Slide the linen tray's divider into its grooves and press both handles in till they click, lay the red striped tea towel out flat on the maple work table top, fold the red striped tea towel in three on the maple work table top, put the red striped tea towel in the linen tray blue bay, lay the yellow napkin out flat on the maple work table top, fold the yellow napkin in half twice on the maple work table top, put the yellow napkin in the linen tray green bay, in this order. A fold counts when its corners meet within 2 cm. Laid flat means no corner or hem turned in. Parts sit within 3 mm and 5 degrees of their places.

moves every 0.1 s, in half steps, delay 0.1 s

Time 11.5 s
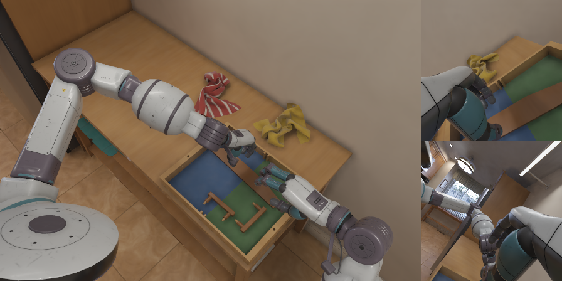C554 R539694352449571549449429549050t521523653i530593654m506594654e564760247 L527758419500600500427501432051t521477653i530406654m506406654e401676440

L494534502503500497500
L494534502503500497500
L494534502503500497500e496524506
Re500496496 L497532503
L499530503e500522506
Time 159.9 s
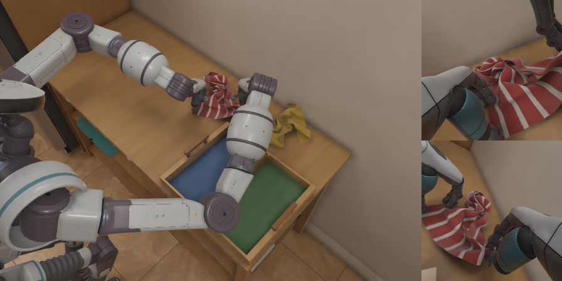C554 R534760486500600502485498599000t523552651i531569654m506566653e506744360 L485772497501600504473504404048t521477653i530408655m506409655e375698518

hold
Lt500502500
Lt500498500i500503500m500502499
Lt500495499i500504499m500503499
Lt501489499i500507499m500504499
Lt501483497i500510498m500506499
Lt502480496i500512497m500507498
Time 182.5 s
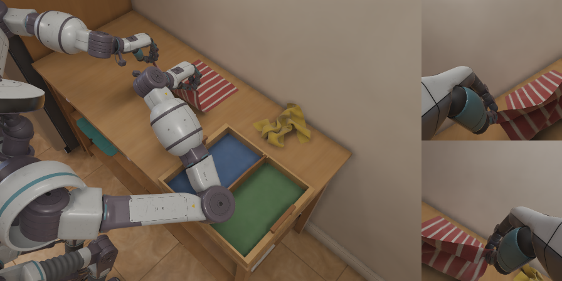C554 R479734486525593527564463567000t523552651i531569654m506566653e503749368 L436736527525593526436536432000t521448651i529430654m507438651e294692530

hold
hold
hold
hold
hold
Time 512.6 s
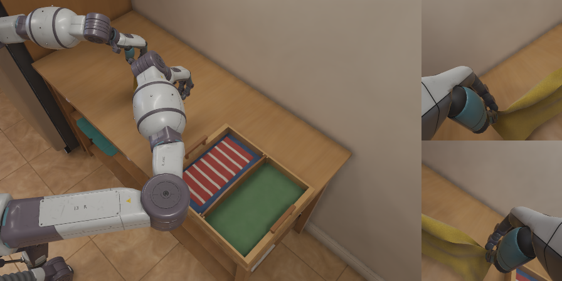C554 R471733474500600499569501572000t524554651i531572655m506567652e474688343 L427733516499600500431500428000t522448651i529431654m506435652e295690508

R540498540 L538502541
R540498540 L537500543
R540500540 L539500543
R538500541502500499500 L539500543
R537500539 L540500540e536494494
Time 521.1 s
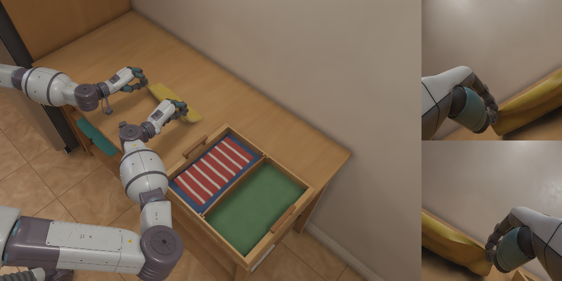C554 R468758471549571551549430551000t524555651i531572655m506567652e467725321 L424758513549571551451570449000t522448651i529431654m506435652e271728497

R481516480 L482514481
R478520477 L476518477e483504496
R477520475 L475520476
R477518475e496506484 L475518476
R476518473 L474520474
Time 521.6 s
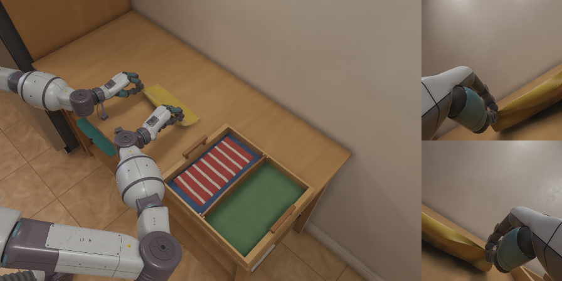C554 R463762466549571551549429551000t524555651i531572655m506567652e466727317 L419761508549571551451571449000t522448651i529431654m506435652e268729496

R476516473 L474518474
R474518472 L475518471
R474514474e497508486 L476514473e485506495
R475514476 L476512473
R475512476 L477510475
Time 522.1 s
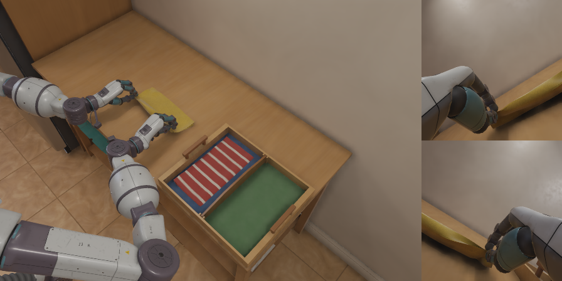C554 R456766459549571551549429551000t524555651i531572655m506567652e464730312 L412766501549571551451571449000t522448651i529431654m506435652e262732494

R476512477 L477512475
R482510481 L481510480
R487506488 L487508488
hold
hold
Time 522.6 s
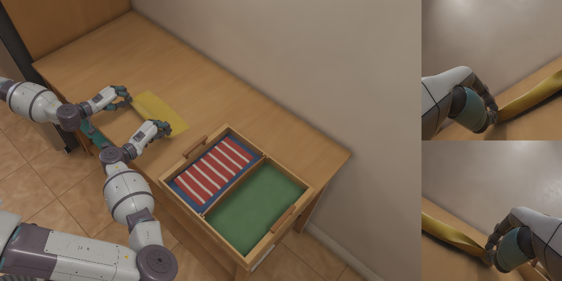C554 R452768454549571551549429551000t524555651i531572655m506567652e463732310 L408768496549571551451571449000t522448651i529431654m506435652e259733492

hold
hold
R499500498 L499500498
Rt500514494i498484494m500497499 Lt501489496i500511496m501500500
R497498499t498498500i498495498m500504501 L497500497t500502500i500501499m500494502
R497498499t498490502i499499500m500505502e503494503 Lt500507502i500498500
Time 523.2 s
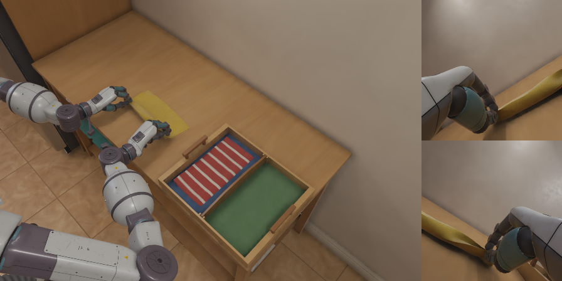C554 R451768454549571551549429551000t524554651i531572655m506567652e463732310 L408768496549571551451570449000t522448651i530431654m506435652e259733492

R499498496t498485502i499504500m500509502 Lt500512502i500494500m500491502
Rt498481502i500509500m500512501 Lt500516502i500489500m500490501
R499498498t499488501m500509500 Lt500512501m500491501
Rt500495500m500505500 Lt500506500m500494500
hold
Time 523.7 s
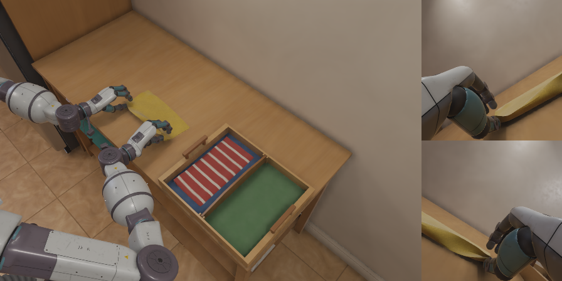C554 R451768453549571551549429551024t521535653i530579654m506580654e464731309 L407768496549571551451570449023t521464654i530421654m506421655e259733492

Rt501499500i500501500 L499500498
Lt500501500m500499500e501494504
R497500499 L499500498
hold
hold
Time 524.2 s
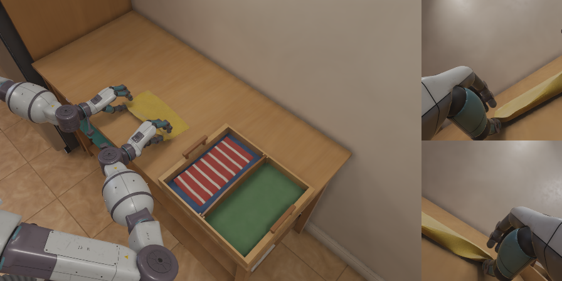C554 R451768453549571551549429551026t522535653i530581654m506581654e464731309 L407768495549571551451571449025t522465653i530420654m506419654e259732493

hold
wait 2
R497500497t500498500i500503500m500502500 L494498496t500502500i500497500m500498500
R494498490 L489498494
R486498480m500502500 L481496486m500498500
R480498471 L475496482t500502500m500498500
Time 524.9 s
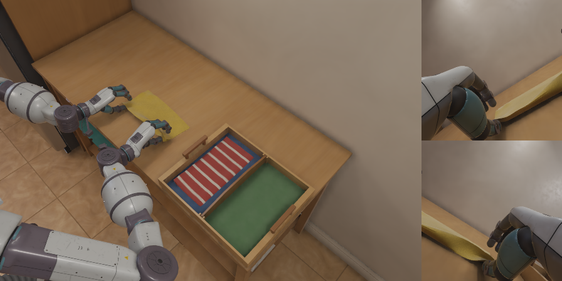C554 R450768452549571551549429551029t521533653i530583654m506582654e463731309 L406768495549571551451570449029t522467653i530417654m506417654e258732492

R477496468498500501500e500498483 L470492478499500503500t500505500i500496500m500495500
R477492470497500503500t500498500i500502500m500503500 L471486481497500503500t500508500i500492500m500492500
R482478477492500507500t500494500i500505500m500506500 L473474487490500508500t500509500i500491500m500491500
R487470479486500512500t500491500i500509500m500509500 L476466494484500515500e488460518
R494454485481500518500t500492500m500508500 L480454497481500518500
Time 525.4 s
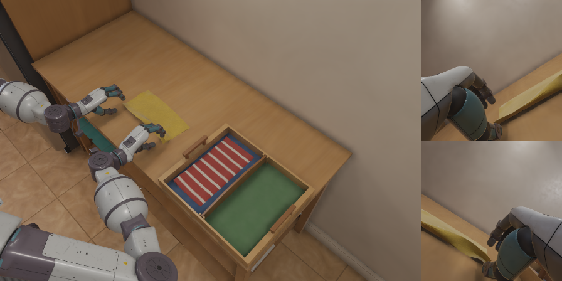C554 R445765445546574549551433553037t521529653i530587654m506587654e464730305 L399764490546575548448566446046t521475653i530409654m506408654e253730492

R495452487478500522500e525450507 L481450497478500522500
R497448488477500522500 L482448499478500522500
R500452489478500520500 L483452500480500519500
R499464492483500516500 L487464499484500515500e502460516
R500474494487500512500 L490476497489500511500
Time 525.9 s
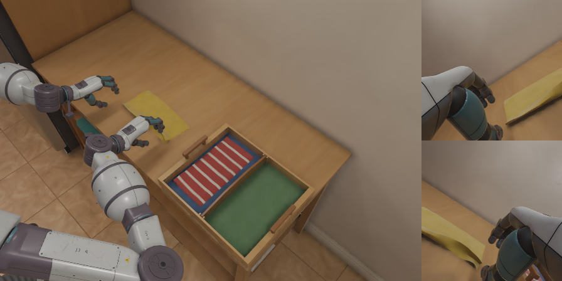C554 R443754441532588534561453564050t521523653i530593654m506593654e469720305 L394753489533588534439547436050t521477653i530407654m506407654e252718498

R499486496 L496488500494500507500
hold
hold
hold
L504500505499504498500
L508502514500510496500
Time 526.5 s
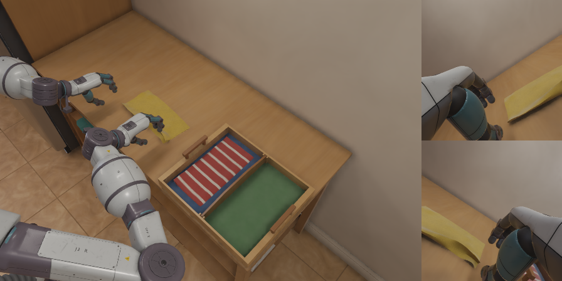C554 R443752440529591531563458565050t521523653i530593654m506593654e470716306 L392751489529591531437542435050t521477653i530407654m506407654e252714499

L513506527501520493500
L517508536502528488500
L520510544501532487500
L520510546501534487500
L521512548501536487500
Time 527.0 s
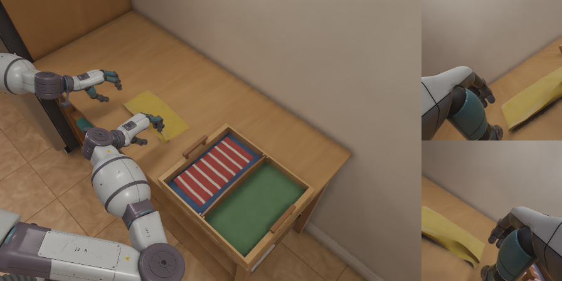C554 R443752440529591531563458565050t521523653i530593654m506593654e470716306 L397753495539588526429547447050t521477653i530407654m506407654e244711498

L521512548500538485500e473476498
L521512548500538485500
L522512549500536485500
L522512549501536487500
L525510550501536487500
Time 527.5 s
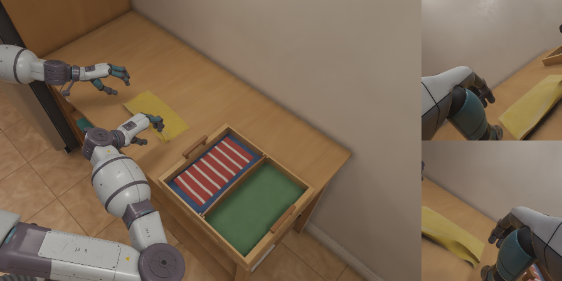C554 R443752440529591531563458565050t521523653i530593654m506593654e470717306 L403756507556582511422556473050t521477653i530407654m506407654e240706498

L525508552501536487500
L526510550500536485500
L526508550501536487500
L526510550501536487500
L527508552501534487500
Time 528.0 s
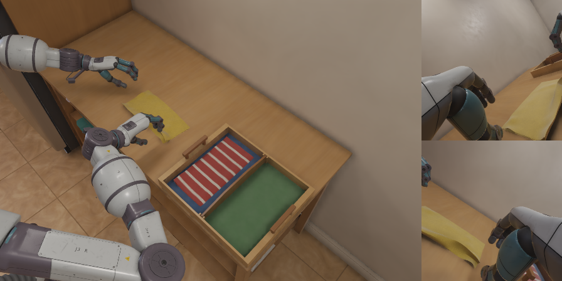C554 R443752440529591531563458565050t521523653i530593654m506593654e470717306 L410757518565576495424565496050t521477653i530407654m506407654e249701502

L526514550502534488500
L528514549502534488500
L530514548502534488500
L530514544502534488500
L529510540503532490500
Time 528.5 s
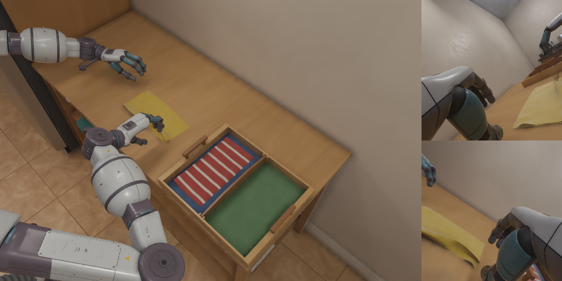C554 R443752440529591531563458565050t521523653i530593654m506593654e470717306 L417760530569568474436574521050t521477653i530407654m506407654e275704506

L522508532501524493500
L514506520500516496500
L508502510
hold
hold
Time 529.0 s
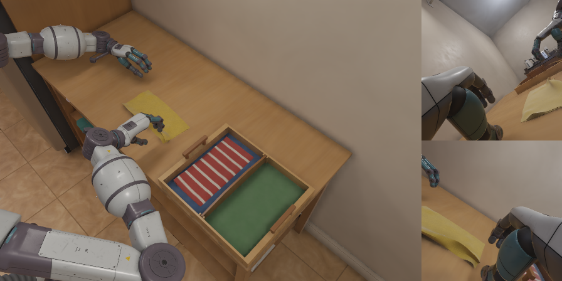C554 R443752441529591531563458565050t521523653i530593654m506593654e470717306 L421761536567564463444577531050t521477653i530407654m506407654e290707505

L500500500500500500500
L500500500
hold
R499502507
R499504518498500501500
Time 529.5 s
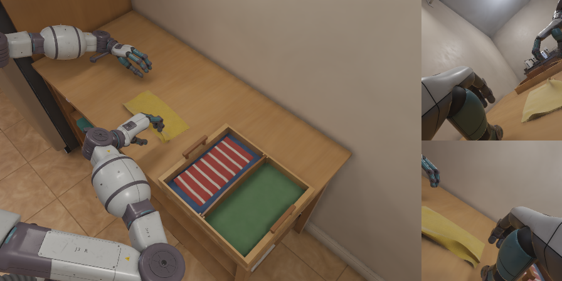C554 R443752440529591531563458565050t521523653i530593654m506593654e470717306 L421761536567564463444577531050t521477653i530407654m506407654e290707505

R497508536
R498514555498500501500e496512555
R495520573498500501500
R492522583499500503500
R492522587497500503500e487520585
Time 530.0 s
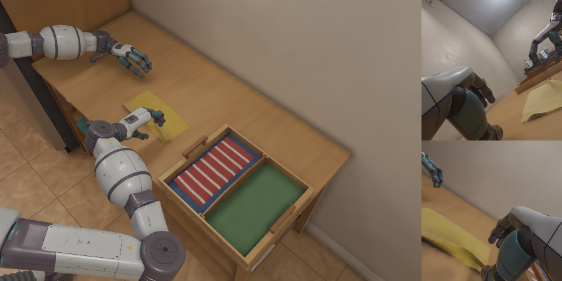C554 R442755453528591529563460566050t521523653i530593654m506593654e469721321 L421761536567564463444577531050t521477653i530407654m506407654e290707505

R494520587
R495518584498500501500e485510581
R494522578499500503500
R496520564
R496522545
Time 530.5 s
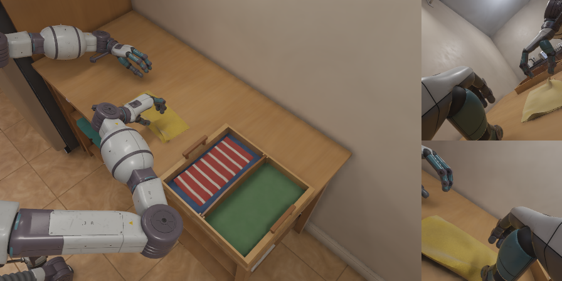C554 R441760472526593527564463567050t521523653i530593654m506593654e466724337 L421761536567564463444577531050t521477653i530407654m506407654e290707505

R496522523
R496524506500500500500
R497524497e497506499
R499526496
R499522498
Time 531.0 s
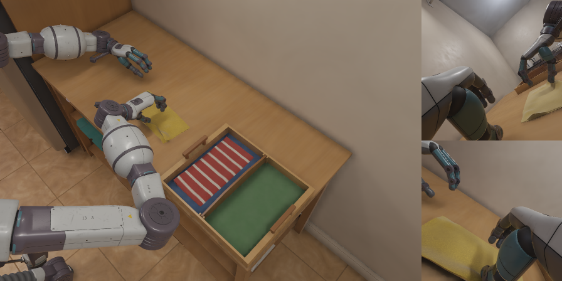C554 R439766478526593526564463567050t521523653i530593654m506593654e463727342 L421761536567564463444577531050t521477653i530407654m506407654e290707505

R497516499
R497506499
hold
hold
R500502500
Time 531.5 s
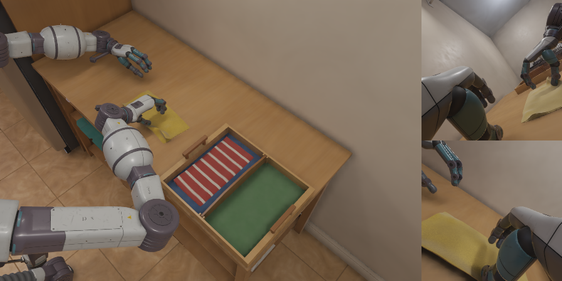C554 R439769477526593527564463567049t521524653i530593654m506593654e463728342 L421761536567564463444577531050t521477653i530407654m506407654e290707505

Rt500498500
Rt500498501
R504494499
R507486497t501497501
R514480492
R516480487t501500500
R516492485
R512508487t500501499e506494483
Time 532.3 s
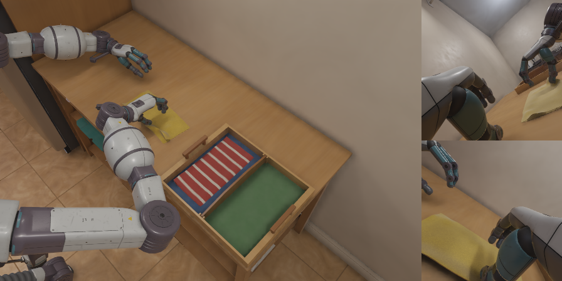C554 R442765475526593527564463567051t522522654i530593654m506593654e464726339 L421761536567564463444577531050t521477653i530407654m506407654e290707505

R504518490
R501514493
R501500493
R510484492
R516482487
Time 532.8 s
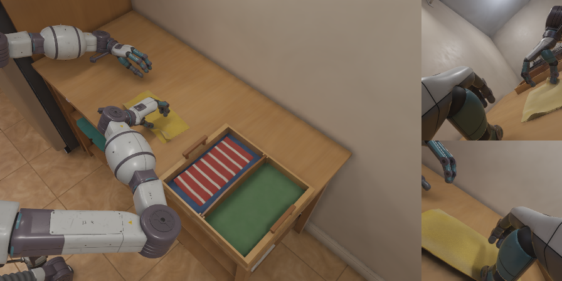C554 R443768473526593527564463567050t522523653i530593654m506593654e464726337 L421761536567564463444577531050t521477653i530407654m506407654e290707505

R519494484
R514508486
R504518490
R498520494e500504494
R497516497
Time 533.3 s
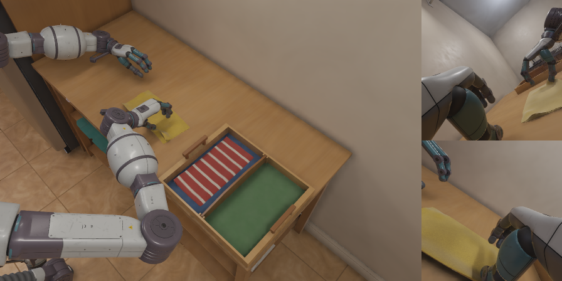C554 R446768470526593527564463567050t522523653i530593654m506593654e465726332 L421761536567564463444577531050t521477653i530407654m506407654e290707505

R497508499
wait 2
Rt499499501
hold
R500496500
R503490501
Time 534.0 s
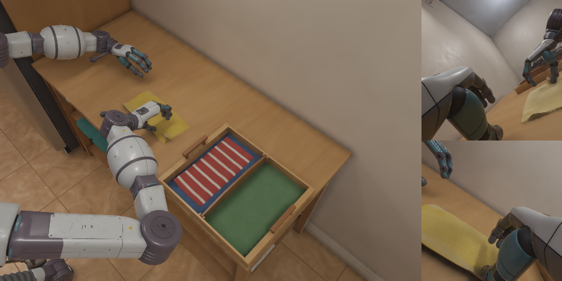C554 R445769469526593527564463567049t522524653i530593654m506593654e465726332 L421761536567564463444577531050t521477653i530407654m506407654e290707505

R506480500t500498500
R510470498t500499500
R514474492t500500499
R519486488t500501500e510484483
R516502485
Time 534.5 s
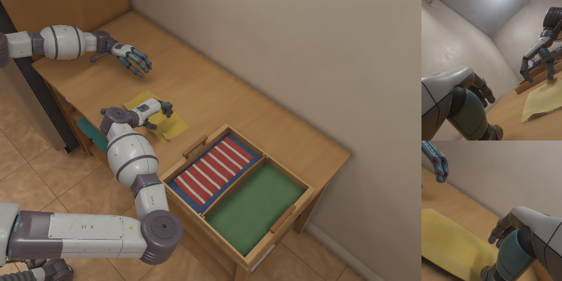C554 R447764469526593527564463567051t521522653i530593654m506593654e466724331 L421761536567564463444577531050t521477653i530407654m506407654e290707505

R506512489
R497520493
R494522496
R495520498
R497514497
